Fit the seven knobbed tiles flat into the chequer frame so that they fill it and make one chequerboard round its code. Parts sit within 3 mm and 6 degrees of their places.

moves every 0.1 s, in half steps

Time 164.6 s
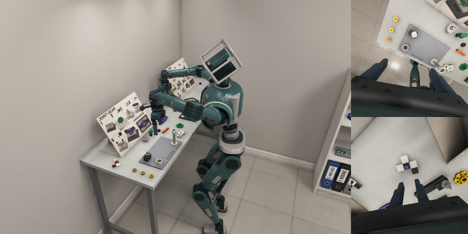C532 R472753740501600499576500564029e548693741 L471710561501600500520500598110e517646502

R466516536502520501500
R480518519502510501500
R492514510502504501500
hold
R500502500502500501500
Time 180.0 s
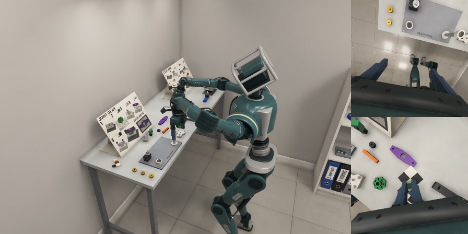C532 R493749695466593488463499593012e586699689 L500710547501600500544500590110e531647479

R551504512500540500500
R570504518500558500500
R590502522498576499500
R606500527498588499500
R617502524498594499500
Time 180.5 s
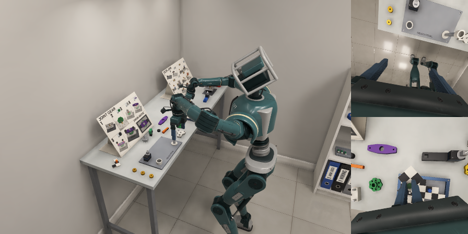C532 R514750701465593509523499597012e609698700 L500710547501600500544500590110e531647479

R619504520498596499500
R607518518498584499500
R586536518499568497500
R557556513499546497500
R530568507500524500500
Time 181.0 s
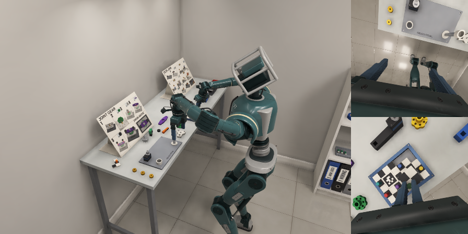C532 R540757706479593529580500560012e626699702 L500710547501600500544500590110e531647479

R511556501500510500500
R503536499
R498518499
hold
hold
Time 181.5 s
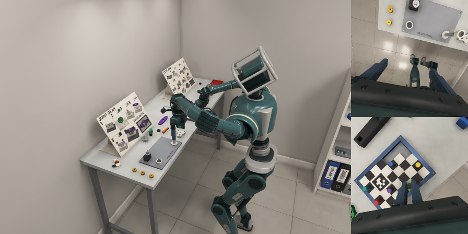C532 R542766706480593530583500556012e626702702 L500710547501600500544500590110e531647479

hold
hold
hold
hold
R499498502
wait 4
R501502498
R501506498
R501508498
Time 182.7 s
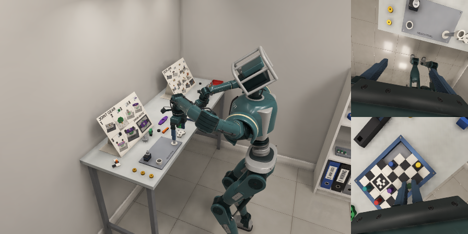C532 R542767706480593530583500556012e626702702 L500710547501600500544500590110e531647479

R500510500
R500508500
R500508500
R500508500
R499506502
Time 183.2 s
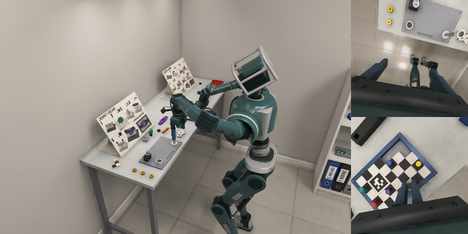C532 R542769706480593530583500556012e626703701 L500710547501600500544500590110e531647479

R500504500
hold
hold
R500500500500500500500
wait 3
R500500500500500500514
R500500500500500500507
hold
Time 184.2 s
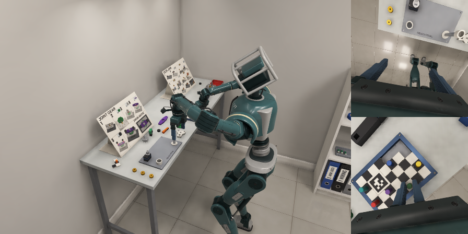C532 R542769706480593530583499556021e626703701 L500710547501600500544500590110e531647479

hold
R500496500500500500510
R497484501
R497466501500496500500
R497440501498488499500
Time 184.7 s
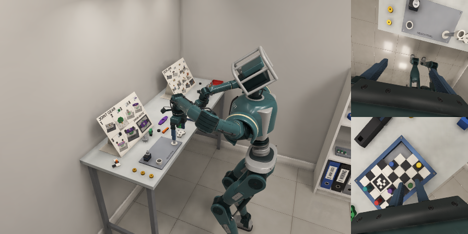C532 R541765706480593530582499557029e626702702 L500710547501600500544500590110e531647479

R496428498496474495500
R494438494491448491500
R494460494489426487500
R493478496491414484500
R494490494494408483500
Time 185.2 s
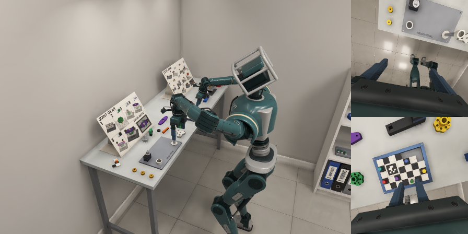C532 R540751705478597511541499591029e627697702 L500710547501600500544500590110e531647479

R494494494496406482500
R496494498500406479500
R498494499503410479500e461490497
R498494499505416482500
R497494501505428487500
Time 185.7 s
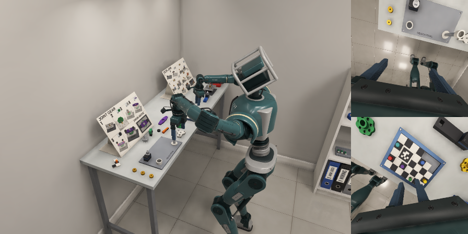C532 R538750704494600498457499590029e617696702 L500710547501600500544500590110e531647479

R499498502506444489500
R499498502506464494500
R500498500504480497500
R500500500501492498500
hold
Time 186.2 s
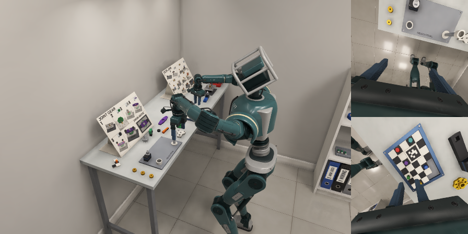C532 R538749704500600501431499572029e614695701 L500710547501600500544500590110e531647479

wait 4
R502500501
hold
R501500498
hold
R500500500
B501501501
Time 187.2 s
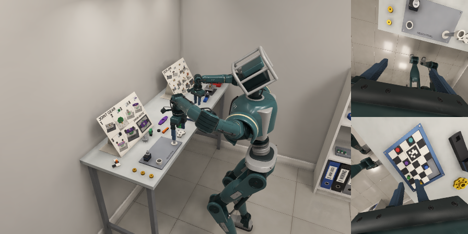C532 R538749704500600500431499572029e614696701 L500710547501600500544500590110e531647479

B503503508
B508507518
B513513530
B518518540
B522522550
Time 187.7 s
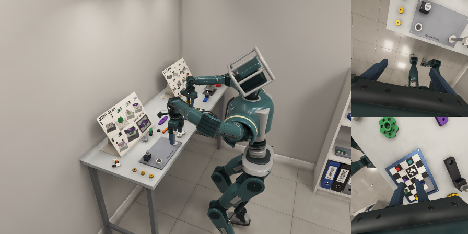C532 R520749694500600500425499566029e595696698 L496710535501600500536500593110e532647470

B525525558
B527528565
B529531570
B531532574
B532533576
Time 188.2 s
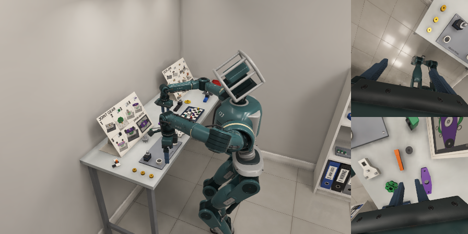C532 R470749657500600500411500545029e543696680 L487710497501600500511500599110e539647443

B532534576
B531533575
B529531571
B527529566
B525526560
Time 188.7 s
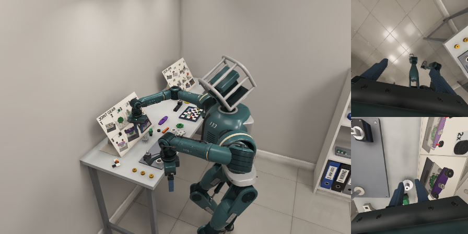C532 R429749603500600500402500519029e492695645 L490710454501600500483500598110e555647416

B522522552
B518518542
B514514532
B510509522
B505504511
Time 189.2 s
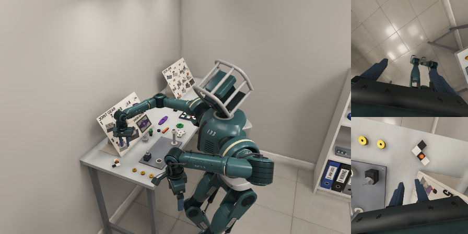C532 R414749570500600501400500504029e470695621 L496710431501600501468500595110e566647404

hold
hold
hold
hold
R490502492500502500500
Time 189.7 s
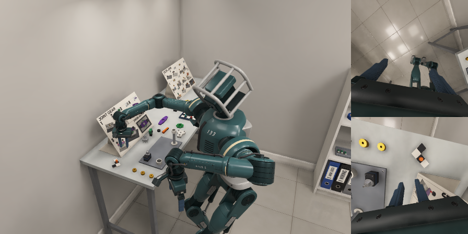C532 R413749569499600500400499503029e469695620 L497710431501600500468500595110e566647404

R479506484500504500500
R462512470500508500500
R449516460500512500500
R451520461500512500500
R459522466502510501500
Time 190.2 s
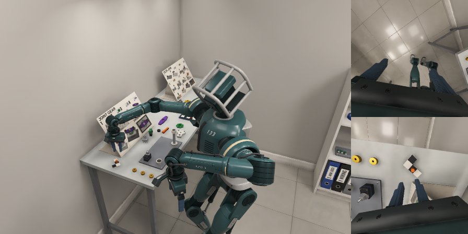C532 R403753561500600500401500511029e462697608 L497710431501600500468500595110e566647404

R475520479501506503500
R489516491
hold
hold
hold
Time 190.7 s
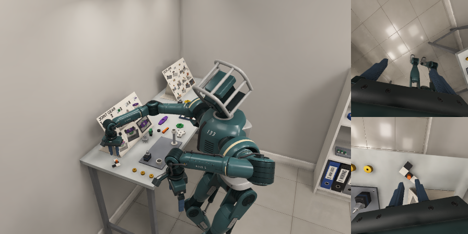C532 R400756558499600501401499514029e461698603 L497710431501600500468500595110e566647404

R501516498
R503534499
R504554502
R503562504498500499500
R503552504
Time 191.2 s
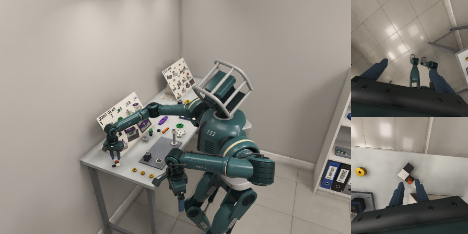C532 R400767558499600500401499514029e461703602 L497710431501600500468500595110e566647404

R501532503
R500516500
hold
hold
R500498500500500500471
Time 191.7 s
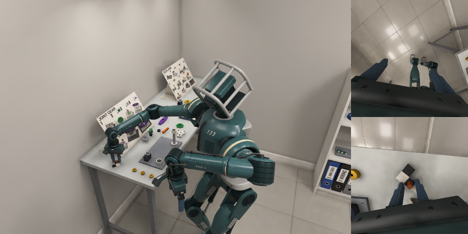C532 R400771559500600500401500514029e461705602 L497710431501600500468500595110e566647404

hold
hold
hold
hold
hold
R500498500
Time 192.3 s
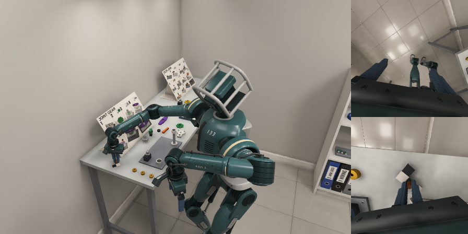C532 R400771559500600500401500514012e461705602 L497710431501600500468500595110e566647404

R499482502
R499460502
R498432499
R499414497
R499424497
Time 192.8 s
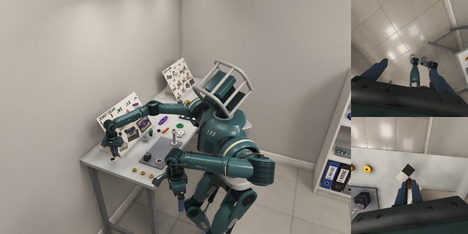C532 R400755558499600500401499514012e461699604 L497710431501600500468500595110e566647404

R500448500
R499474502
hold
hold
hold
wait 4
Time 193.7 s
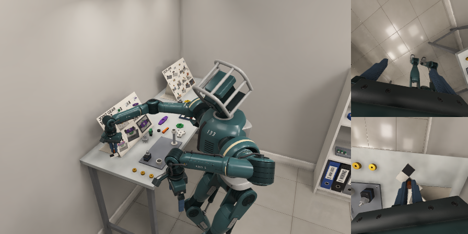C532 R400750559500600500401500514012e461696604 L497710431501600500468500595110e566647404

R502498501500512500500
R504494502500526500500
R504486505499546502500
R506478506499566502500
R508472507500582500500
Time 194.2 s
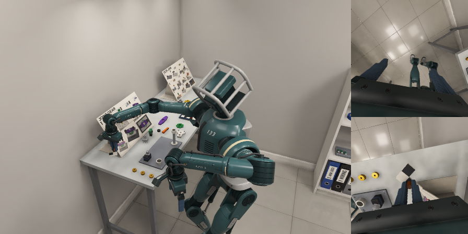C532 R401747560499600500412499547012e461696606 L497710431501600500468500595110e566647404

R506470506501592498500
R506470506501594498500
R508470507500594500500
R509470509500596500500
R509470509500596500500
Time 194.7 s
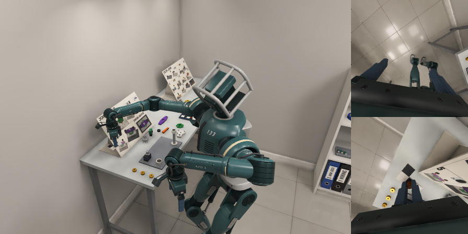C532 R403739562499600501481499598012e462693608 L497710431501600500468500595110e566647404

R509470509500596500500e505484512
R509470509500596500500
R508470507501594498500
R506470506498594499500
R508472507500596500500
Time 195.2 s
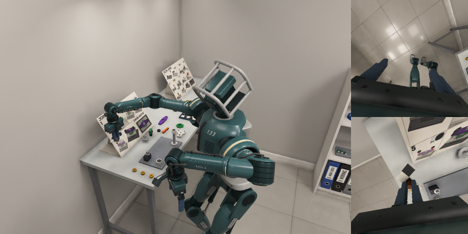C532 R405731565500600500566500575012e463690610 L497710431501600500468500595110e566647404

R507472508500596500500
R508472507500592500500
R506474506500586500500
R506478506500574500500
R504482505498558499500
